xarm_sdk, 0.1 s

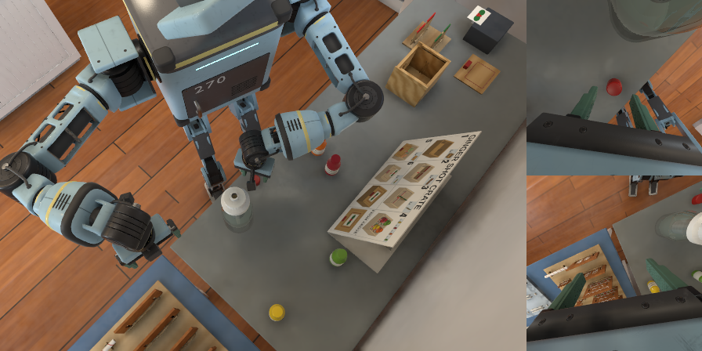R 441 -357 292, 0 0 -100, -16 99 0, 108. L 305 -27 57, 0 0 -100, -73 -69 0, 58. Base. Camera 720 -220 1219, -32 17 -93, 47 88 0
right.set_servo_cartesian([441.2, -357.3, 292.1, 179.8, 0.1, -170.9])
right.set_gripper_position(833)
left.set_servo_cartesian([305.0, -26.6, 56.7, 179.9, 0.1, -46.5])
left.set_gripper_position(448)
base.move(0.0, 0.0, 0.0)

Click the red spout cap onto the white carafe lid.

left.set_servo_cartesian([305.8, -27.1, 54.7, 179.9, 0.0, -46.5])
base.move(-0.2, -0.2, 0.0)
